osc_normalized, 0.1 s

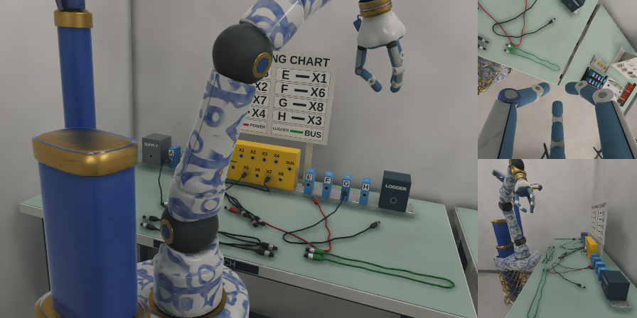R 408 -245 457, 33 -23 -92, 17 -94 30, 28, tips 0 -22 147, 19 11 147, -19 11 147. Base. Camera -480 -447 545, 80 51 -31, 55 -83 6

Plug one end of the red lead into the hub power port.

[0.009, 0.084, 0.009, -0.053, 0.027, -0.003, 0.60, 0.000, 0.000, 0.000, 0.000, 0.000, 0.000, 0.000, 0.000, 0.000, 0.000, 0.000, 0.000]
